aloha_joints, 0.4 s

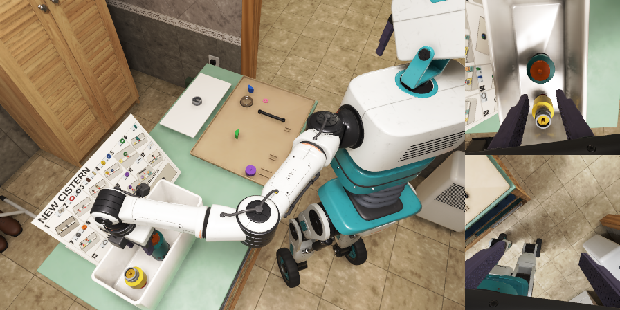R joints 122 48 -84 115 123 -107 73, 335 -191 1179, 0 0 -100, 0 -100 0, 128. L joints 81 130 -84 66 -85 92 -102, -19 770 1006, -1 1 -100, -62 -78 0, 47. Torso joints 398. Base. Camera -344 604 1849, 53 -16 -83, -30 -96 0
[1.413, 2.273, -1.461, 1.158, -1.483, 1.597, -1.780, 0.36, 2.129, 0.837, -1.466, 2.008, 2.150, -1.860, 1.278, 1.00, 0.398, 0.000, 0.000, 0.000]

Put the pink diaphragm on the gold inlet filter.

[1.387, 2.355, -1.403, 1.571, -1.439, 1.610, -1.441, 0.36, 2.130, 0.837, -1.466, 2.007, 2.151, -1.860, 1.278, 1.00, 0.397, 0.000, 0.000, 0.000]
